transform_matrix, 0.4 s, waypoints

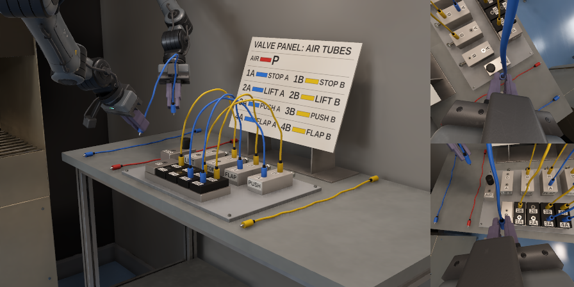R 143 -64 171, 39 60 -70, 84 -55 0, 13. L 197 177 180, 2 -50 -87, -100 -5 0, 13. Base. Camera 428 -1407 472, -6 97 -25, 100 6 -1
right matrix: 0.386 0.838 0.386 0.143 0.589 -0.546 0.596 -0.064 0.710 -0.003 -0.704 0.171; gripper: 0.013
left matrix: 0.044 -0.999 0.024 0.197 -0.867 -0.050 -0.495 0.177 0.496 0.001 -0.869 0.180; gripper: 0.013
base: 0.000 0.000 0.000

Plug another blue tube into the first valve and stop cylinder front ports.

right matrix: 0.338 0.745 0.575 0.168 0.376 -0.667 0.643 -0.086 0.863 -0.001 -0.506 0.145; gripper: 0.000
left matrix: 0.387 -0.883 0.268 0.268 -0.731 -0.470 -0.494 0.102 0.562 -0.005 -0.827 0.148; gripper: 0.000
